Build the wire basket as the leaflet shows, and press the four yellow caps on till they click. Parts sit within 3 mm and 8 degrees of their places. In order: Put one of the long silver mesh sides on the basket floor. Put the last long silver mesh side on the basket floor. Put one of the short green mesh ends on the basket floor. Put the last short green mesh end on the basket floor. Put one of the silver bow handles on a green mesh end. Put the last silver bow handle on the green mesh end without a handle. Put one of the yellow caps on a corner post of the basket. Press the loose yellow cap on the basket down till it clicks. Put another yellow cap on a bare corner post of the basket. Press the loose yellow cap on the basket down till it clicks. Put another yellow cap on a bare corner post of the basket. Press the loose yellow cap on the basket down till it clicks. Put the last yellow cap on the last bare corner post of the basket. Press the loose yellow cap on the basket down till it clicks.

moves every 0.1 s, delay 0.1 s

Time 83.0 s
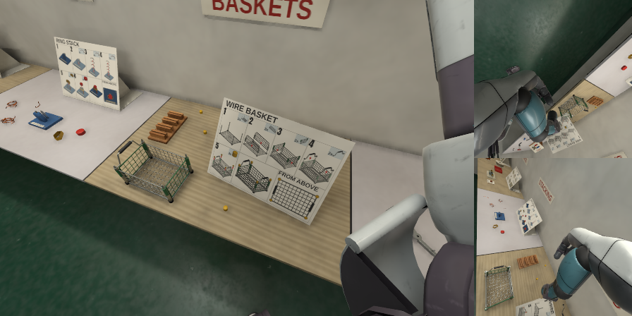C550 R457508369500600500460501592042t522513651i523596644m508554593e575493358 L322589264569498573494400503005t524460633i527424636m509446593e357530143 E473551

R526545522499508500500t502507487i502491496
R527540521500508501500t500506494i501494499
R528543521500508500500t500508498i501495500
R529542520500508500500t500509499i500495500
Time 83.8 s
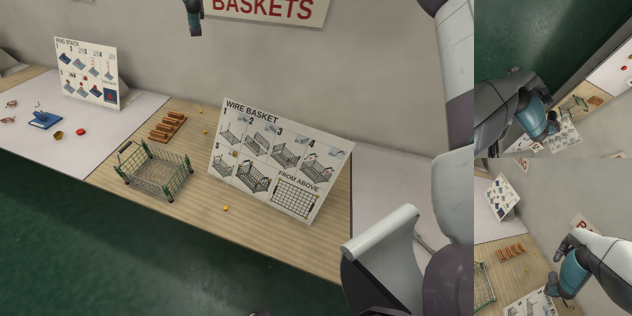C550 R480544387499600499482500598013t524534633i526581635m508554593e599513358 L322589264569498573494400503005t524460633i527424636m509446593e358530142 E473551

R532540519500508501500t500502500
R532540518500508501500t500502499i500496499m500500499e528519490
R533540517500508500500t500501500i500499500m501500500e526521490
R534540516501508500500t500501500i500499500e523524490
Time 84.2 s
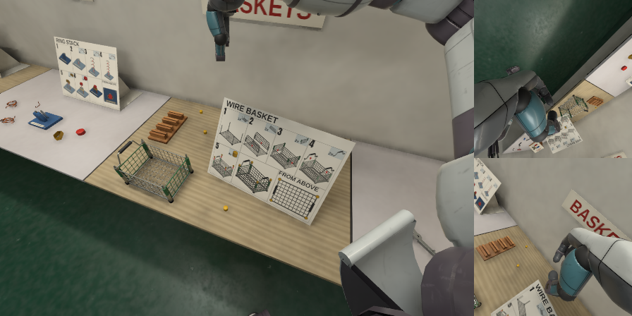C550 R493562394497600499495501600011t524535633i526579635m508554592e610523355 L322589264569498573494400503005t524460633i527424636m509446593e358530142 E473551

R534540516501509500500i500502501m500500501e524523489
R534539517500509500500e523518488
R534539517500508500500i500501500e522516487
R535540516500508500500e523516486
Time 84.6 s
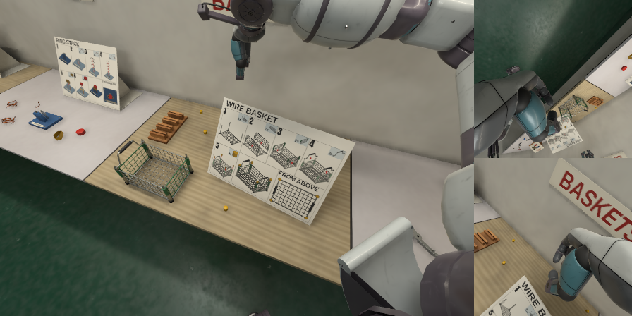C550 R507578401497600500507501600010t524537633i526580635m509554593e620532351 L322589264569498573494400503005t524460633i527424636m509446593e358530142 E473551

R535539515501508501500e520514486
R535539514501508501500e521513485
R535539514501508500500e519512486
R536539514500508500500e516511487
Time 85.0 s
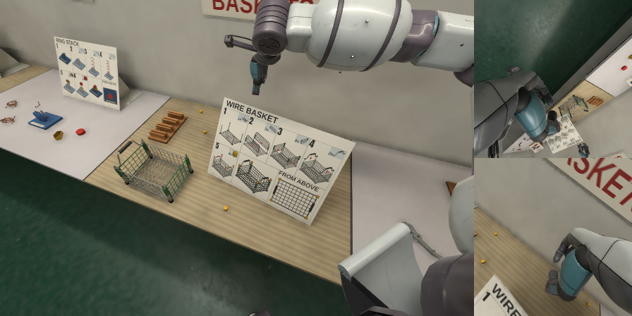C550 R522595408496600500519501598010t524537633i526580635m508554593e629538344 L322589264569498573494400503005t524460633i527424636m509446593e358530142 E473551

R535540513500508500500e516511487
R535539513501508501500e516510486
R535541512501507500500e513510488
R535540511501507500500e511509489
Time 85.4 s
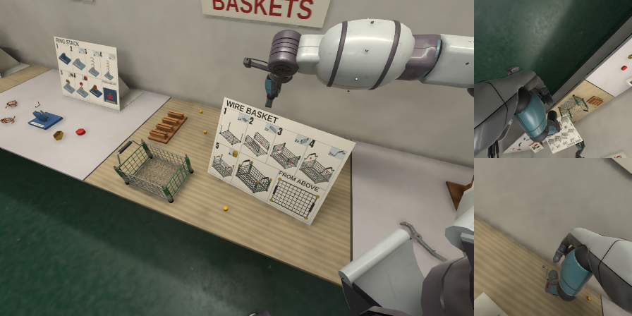C550 R537612413496600501530501595010t524537633i526580635m508554593e636543339 L322589264569498573494400503005t524460633i527424636m509446593e358530142 E473551

R533541510500507500500e511508490
R530538509501506501500e508507492
R525535507501505500500
R520530506
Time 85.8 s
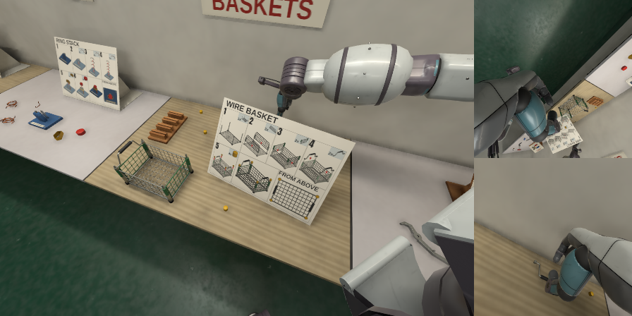C550 R551629418495600501539501592010t524537633i526580635m508554593e640546335 L322589264569498573494400503005t524460633i527424636m509446593e358530142 E473551

R516527504500502500500
R513525503
R509523502
R507521501
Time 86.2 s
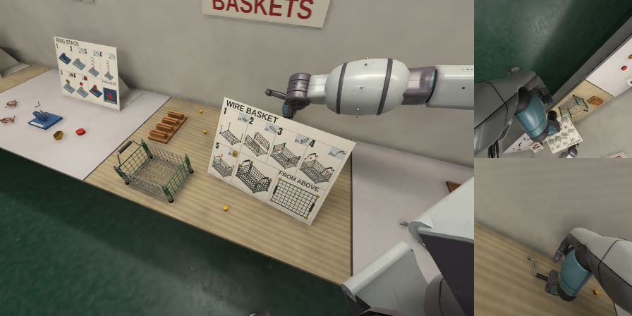C550 R558641420495600501543501591010t524537633i526580635m508554593e641549334 L322588264569498573494400503005t524460633i527424636m509446593e358529142 E473551

R504518500
R502513500
hold
hold
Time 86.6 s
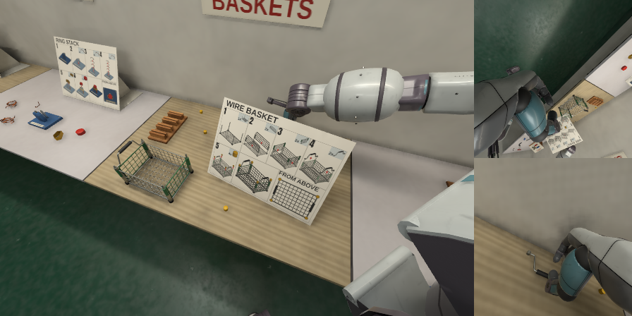C550 R560648420495600501543501591010t524537633i526580635m508554593e640551334 L322588264569498573494400503005t524460633i527424636m509446593e358529142 E473551

hold
hold
R499507499
R498514498
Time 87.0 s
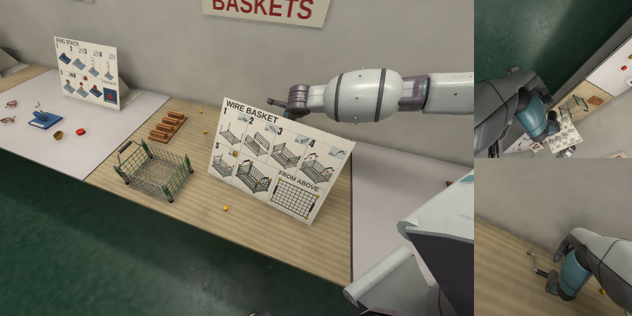C550 R560649420495600502543500590010t524537633i526580635m508554593e640551334 L322588264569498573494400503005t524460633i527424636m509446593e358529142 E473551

R497520497e494503505
R498520498501500500500
R499517499
R500515499
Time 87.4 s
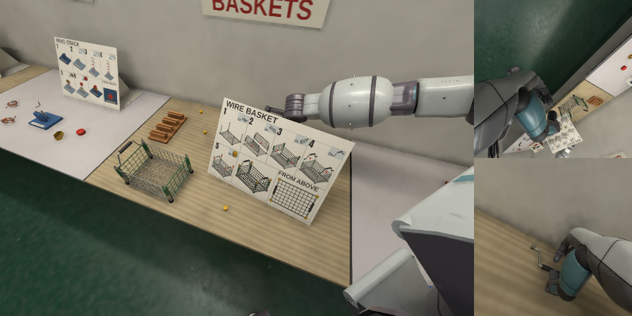C550 R559657419495600502543500590010t524537633i526580635m508554593e638553336 L322589265569498573494400503005t524460633i527424636m509446593e358530142 E473551

R500507500
hold
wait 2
R499501500
R500503500
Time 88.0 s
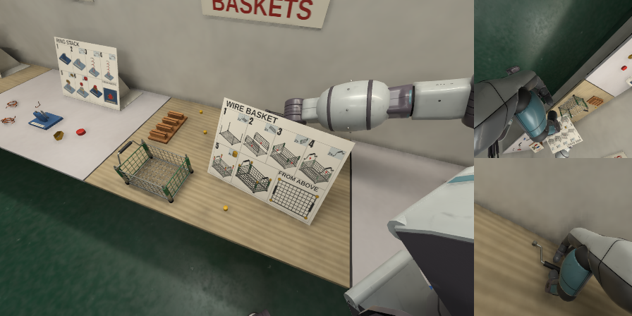C550 R559660419495600502543500591010t524537633i526580635m508554593e637554337 L322589265569498573494400503005t524460633i527424636m509446593e357530143 E473551

R500505500
R500500500
hold
hold
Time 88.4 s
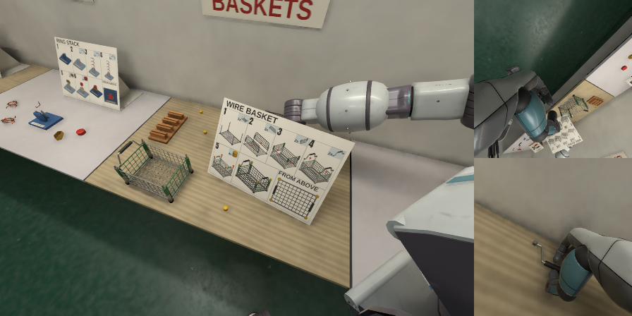C550 R559660419495600502543500591010t524537633i526579635m508554593e637555337 L322589265569498573494400503005t524460633i527424636m509446593e358530143 E473551

hold
hold
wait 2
Rt500504500i500496500
Rt500505500
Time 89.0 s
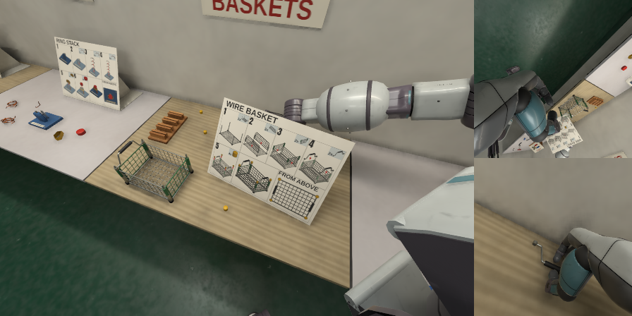C550 R559660419495600502543500591010t524537633i526579635m508554593e637554337 L322589265569498573494400503005t524460633i527424636m509446593e357530143 E473551

Ri500496500
Rt500503500i501496500
Ri501496500
Rt500502500i500496500
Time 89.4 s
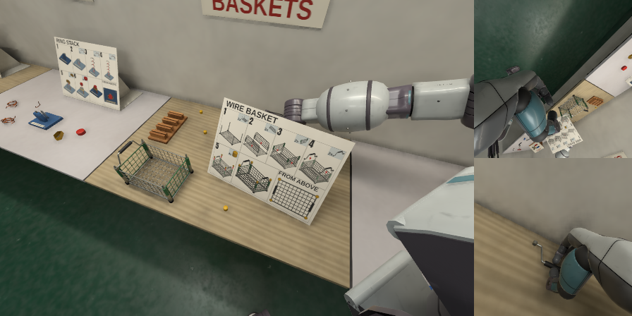C550 R559660419495600502543500591002t524542633i527574635m508554593e637554337 L322589265569498573494400503005t524460633i527424636m509446593e357530143 E473551

Rt500503500i500496500
Rt500504500i500499500
Rt500501499i500499499m500500499
R500501500t501503498i501497498m500500497
Rt501505497i501494497m500499496
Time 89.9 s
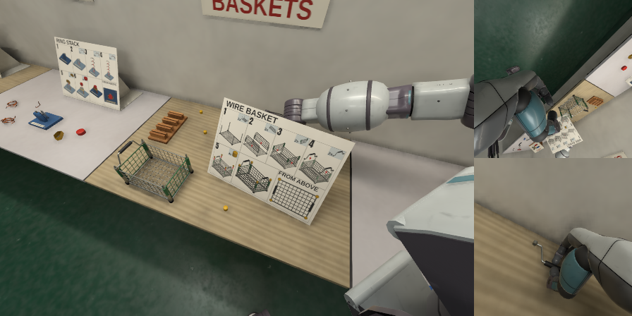C550 R559660419495600502543500591000t524544633i527572635m509554593e637554337 L322589265569498573494400503005t524460633i527424636m509446593e357530143 E473551

R500501500m500500496
R500501500t501506498i501494498m500500496
Rm500500496
R500502500m500500496
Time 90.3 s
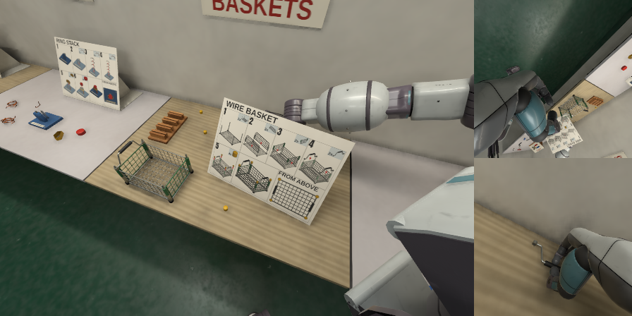C550 R559660419495600502543500590000t524544632i527570635m509554587e637555337 L322589265569498573494400503005t524460633i527424636m509446593e357530143 E473551

Rm500500496
hold
Rm500500496
hold
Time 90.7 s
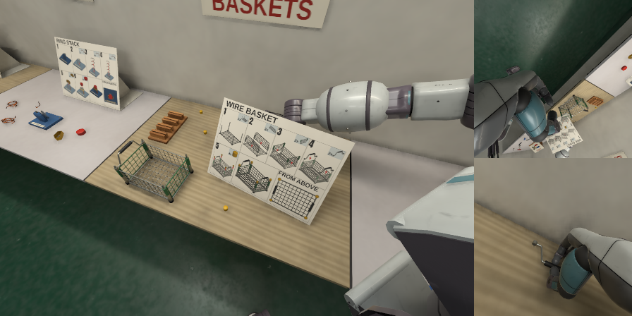C550 R559660420495600502543500590000t524544633i527570635m509554583e637555337 L322589265569498573494400503005t524460633i527424636m509446593e357530143 E473551

hold
R500494500m500502498
R498486500
R493479503500499500500i501493497
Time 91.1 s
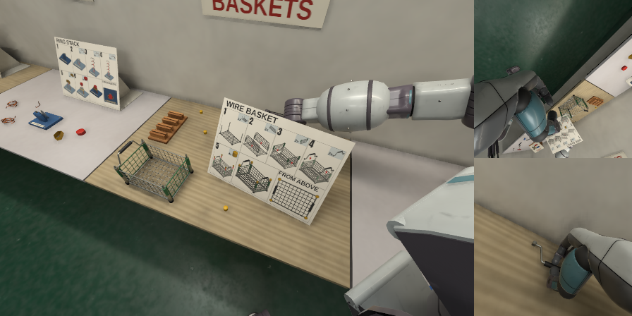C550 R559659419495600502543500590000t524545633i527570635m509555579e637554337 L322589264569498573494400503005t524460633i527424636m509446593e358530142 E473551

R486477505499497500500
R478477506497491501500
R473478506494484501500
R469479507492478501500
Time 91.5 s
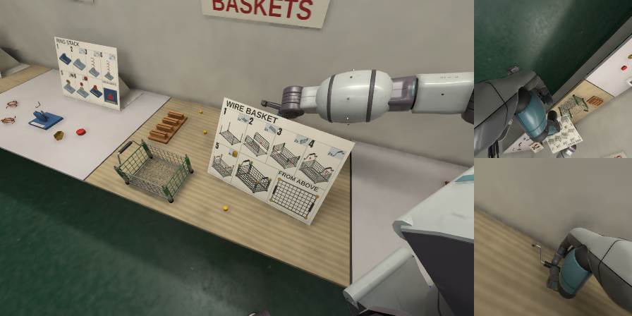C550 R552650421494600499534503594000t524545633i527570635m509556579e637552337 L322589265569498573494400503005t524460633i527424636m509446593e358530143 E473551

R465479506491475501500e490491510
R460478504490472501500e485490514
R456477502489468500500e479491518
R452477500488465498500e471492523
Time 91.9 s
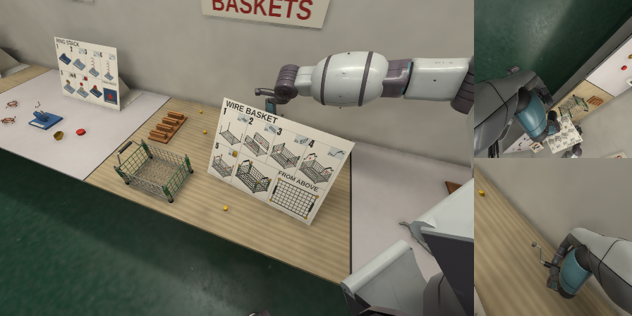C550 R537641422497599484497516599000t524545633i527570636m509556579e632549342 L322589265569498573494400503005t524460633i527424636m509446593e357530143 E473551

R449478497488464496500e463493527
R447479494488463495500e456494529
R446479491489461493500e450494530
R447480488490461491500e444493529
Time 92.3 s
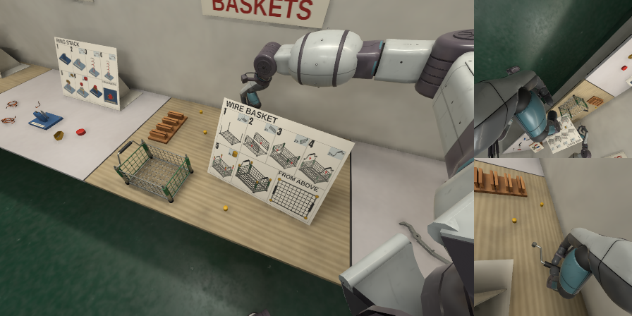C550 R516631420517594471449533579000t525545633i527570636m509556579e617546353 L322589265569498573494400503005t524460633i527424636m509446593e357530143 E473551

R448482484491461490500e440493527
R449481482493461489500e438491524
R451484479494461487500e436492521
R453485476496461486500e438491516
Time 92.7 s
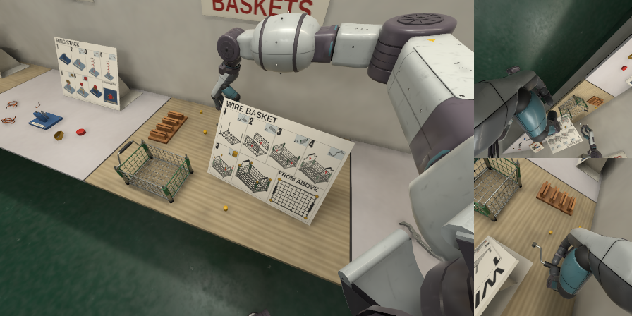C550 R496623414546586479421550536000t525545633i527570636m509556579e593543364 L322589265569498573494400503005t524460633i527424636m509446593e357530143 E473551

R455485474498461486500e440489512
R458486472501461486500e445487508
R461488470503461486500e449486505
R464488469505461487500e455485502
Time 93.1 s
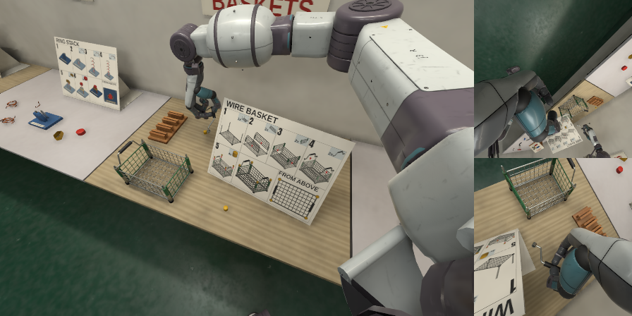C550 R479617404565575511426566490000t525545633i527570636m509556579e569539369 L322589265569498573494400503005t524460633i527424636m509446593e358530142 E473551

R466489468506461488500e460485500
R469491466507461489500e466485499
R472493465509461490500e472485498
R476494465511462491500e479485498
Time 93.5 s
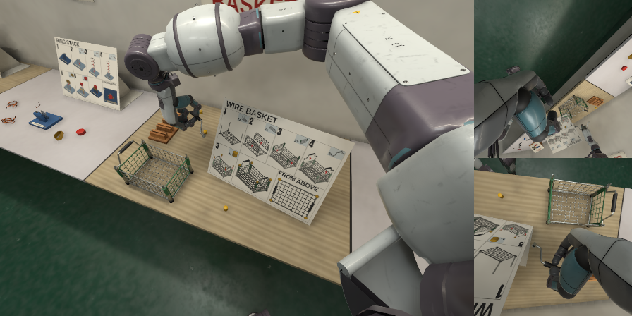C550 R465612393557560555453580461000t525545633i527570636m509556579e552532370 L322589265569498573494400503005t524460633i527424636m509446593e358530143 E473551

R479493466511462493500e484484497
R483496465511462495500e492487498
R485496466513461497500e498485498
R489501465513461499500e504490499
